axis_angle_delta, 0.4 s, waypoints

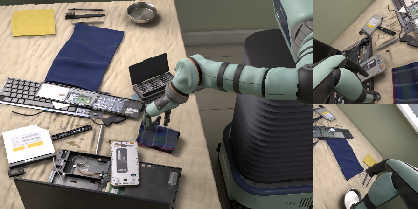R 467 -144 291, 0 0 -100, 100 0 0, 81, tips 13 -10 103, 18 89 104, 3 90 105. L 585 371 110, -7 -2 -100, -96 -28 7, 24, tips 12 -15 106, 12 -66 107, 5 -37 62. Camera 725 1306 1171, -10 -69 -72, -99 11 3

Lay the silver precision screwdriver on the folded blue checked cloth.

right position: 0.0 0.0 0.0; rotation: 0.77 -0.63 0.05 0.1
left position: 0.0 0.0 0.0; gripper: 6.0; thumb: 0.0 2.5 -0.3; index: 0.1 -2.3 -0.3; middle: 0.0 0.0 0.0
